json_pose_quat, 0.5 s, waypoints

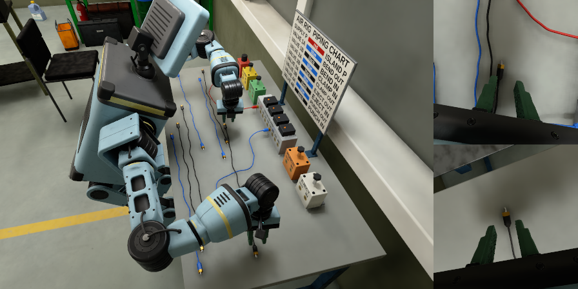R 390 -565 68, -3 -26 -97, -99 12 0, 32. L 448 -3 67, 4 26 -97, 99 -15 0, 29. Base. Camera 191 -851 861, 16 66 -74, 97 -23 0
{"right": {"position": [0.390, -0.565, 0.068], "rotation": [0.098, 0.657, -0.742, 0.088], "gripper": 0.032}, "left": {"position": [0.448, -0.003, 0.067], "rotation": [0.084, -0.752, -0.646, -0.101], "gripper": 0.029}, "base": [0.000, 0.000, 0.000]}

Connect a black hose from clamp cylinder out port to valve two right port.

{"right": {"position": [0.389, -0.570, 0.026], "rotation": [0.099, 0.647, -0.751, 0.086]}, "left": {"position": [0.441, 0.008, 0.025], "rotation": [0.084, -0.752, -0.646, -0.100], "gripper": 0.025}}
